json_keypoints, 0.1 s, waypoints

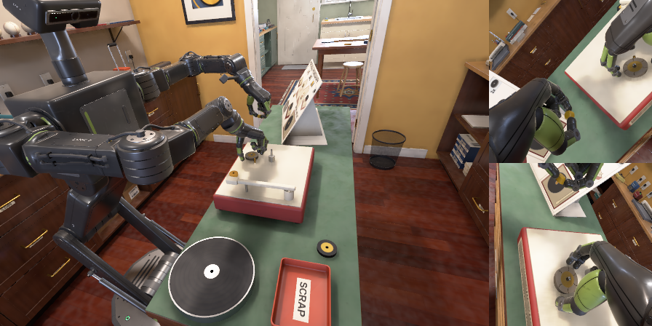R 435 211 928, 0 -1 -100, 64 77 0, 59, tips 15 10 124, 24 84 126, 6 84 125, -10 40 66, -21 39 59. L 422 376 991, 0 -1 -100, -97 26 0, 4, tips 17 -33 106, 18 -60 108, 6 -44 65, -10 -42 58, -22 -41 52. Base. Camera 691 -486 1377, -32 77 -55, 94 32 -9
{"right": {"points": [434.9, 211.6, 1048.2, 409.4, 180.6, 928.4, 460.2, 241.4, 928.0], "thumb": [14.7, 9.8, 124.2], "index": [24.1, 84.0, 125.6], "middle": [5.9, 84.1, 124.9], "ring": [-9.7, 40.3, 65.7], "little": [-21.3, 39.3, 59.4]}, "left": {"points": [422.1, 377.1, 1111.5, 410.5, 379.4, 991.5, 433.5, 373.3, 991.5], "thumb": [17.3, -33.0, 106.1], "index": [18.2, -59.5, 108.2], "middle": [6.4, -44.2, 64.5], "ring": [-9.9, -42.1, 57.7], "little": [-21.7, -41.1, 52.3]}, "base": [0.0, 0.0, 0.000]}

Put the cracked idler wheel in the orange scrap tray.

{"right": {"points": [435.2, 212.0, 1049.0, 411.9, 183.6, 929.2, 458.2, 239.0, 928.8], "thumb": [14.7, 16.8, 124.2], "index": [24.1, 79.0, 125.6], "middle": [5.9, 78.1, 124.9], "ring": [-9.8, 40.4, 65.4], "little": [-20.7, 39.4, 59.7]}, "left": {"points": [422.0, 377.1, 1111.4, 412.1, 379.0, 991.4, 431.7, 374.0, 991.4], "thumb": [17.0, -35.3, 104.3], "index": [19.1, -54.7, 105.9], "middle": [6.4, -44.2, 65.3], "ring": [-10.0, -42.2, 57.9], "little": [-21.3, -41.2, 52.3]}, "base": [0.0, -0.2, -0.001]}
